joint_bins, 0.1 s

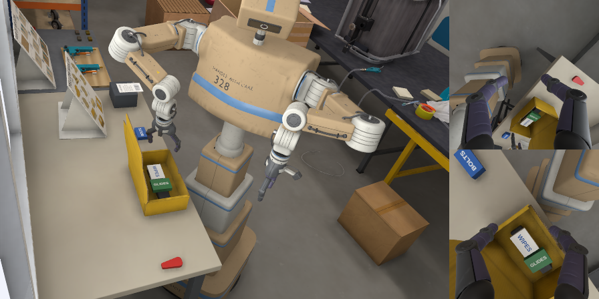R joints 96 18 -116 117 -68 9 82, 246 -184 930, -25 -6 -97, -24 97 0, 91, tips 0 -55 146, 0 53 147. L joints 107 44 -100 127 -84 11 -8, 316 272 1038, 0 0 -100, 100 -2 0, 59, tips 0 38 146, 0 -37 146. Torso joints 584. Base. Camera 1294 431 1942, -74 -26 -62, -47 85 21

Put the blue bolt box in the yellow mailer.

128 128 128 128 128 128 128 186 128 128 128 128 128 128 128 128 128 128 128 128 128 119 128 128 128 128 128 128 128 128 137 116
